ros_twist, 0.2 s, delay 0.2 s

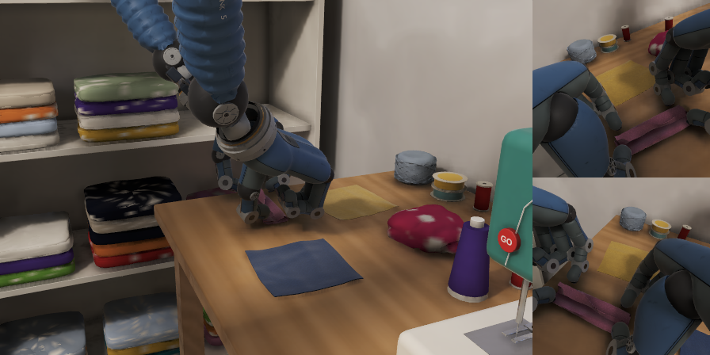R 684 137 771, 1 34 -94, 100 6 3, 15, tips 30 46 176, 32 104 179, 10 70 119, -19 65 106. L 694 258 772, -4 -34 -94, -98 22 -4, 15, tips 29 -46 177, 32 -103 178, 11 -70 119, -18 -64 106. Camera 324 -689 1157, 36 87 -33, 93 -38 0

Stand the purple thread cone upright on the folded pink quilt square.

right_twist: {linear: {x: -0.021, y: 0.012, z: 0.001}, angular: {x: 0.00, y: 0.00, z: 0.00}}
right_gripper: {position: 0.015}
right_thumb: {thumb_x: 0.000, thumb_y: 0.000, thumb_z: 0.000}
right_index: {index_x: 0.000, index_y: 0.000, index_z: 0.000}
right_middle: {middle_x: 0.000, middle_y: 0.000, middle_z: 0.000}
right_ring: {ring_x: 0.000, ring_y: 0.000, ring_z: 0.000}
left_twist: {linear: {x: -0.024, y: -0.011, z: 0.002}, angular: {x: 0.00, y: 0.00, z: 0.00}}
left_gripper: {position: 0.015}
left_thumb: {thumb_x: 0.000, thumb_y: 0.000, thumb_z: 0.000}
left_index: {index_x: 0.000, index_y: 0.000, index_z: 0.000}
left_middle: {middle_x: 0.000, middle_y: 0.000, middle_z: 0.000}
left_ring: {ring_x: 0.000, ring_y: 0.000, ring_z: 0.000}
